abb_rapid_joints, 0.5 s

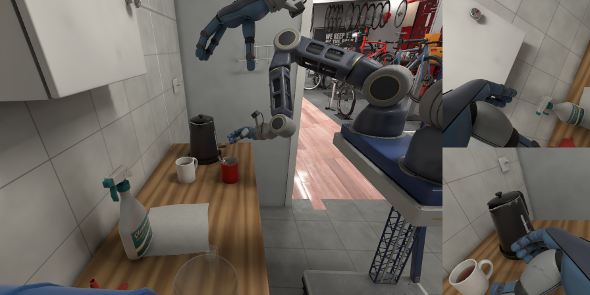R joints 39 65 43 133 24 -90 45, 703 -205 193, 89 16 -43, 13 -99 -9, 50, tips 12 8 104, 18 71 105, 3 71 105, -11 71 102. L joints 8 0 3 113 31 19 -51, 688 143 509, 26 11 -96, -92 31 -22, 81, tips 13 10 103, 18 -89 104, 3 -90 105, -11 -90 102. Torso joints 738. Camera 662 604 531, 9 -90 -42, -100 -8 -5
T_ROB_R: MoveAbsJ [38.6,65.4,42.9,133.1,24.2,-89.7,45.2], vmax, fine, tool0;
T_ROB_R: g_MoveTo 50.2;
T_ROB_R: Set_thumb [12.1,8.1,104.0];
T_ROB_R: Set_index [17.7,70.8,105.1];
T_ROB_R: Set_middle [3.0,71.0,105.3];
T_ROB_R: Set_ring [-10.8,71.0,101.8];
T_ROB_L: MoveAbsJ [7.9,-0.2,2.6,113.2,30.6,19.5,-51.1], vmax, fine, tool0;
T_ROB_L: g_MoveTo 80.6;
T_ROB_L: Set_thumb [12.6,10.3,103.3];
T_ROB_L: Set_index [17.8,-89.0,104.3];
T_ROB_L: Set_middle [3.4,-89.5,105.3];
T_ROB_L: Set_ring [-10.6,-90.1,102.1];
Set_torso [737.7];

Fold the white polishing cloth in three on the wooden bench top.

T_ROB_R: g_MoveTo 50.4;
T_ROB_R: Set_thumb [12.2,7.8,104.0];
T_ROB_R: Set_index [17.8,71.0,105.1];
T_ROB_R: Set_middle [3.0,71.2,105.3];
T_ROB_R: Set_ring [-11.0,70.5,101.8];
T_ROB_L: MoveAbsJ [20.8,19.9,24.4,102.9,46.3,1.6,-69.8], vmax, fine, tool0;
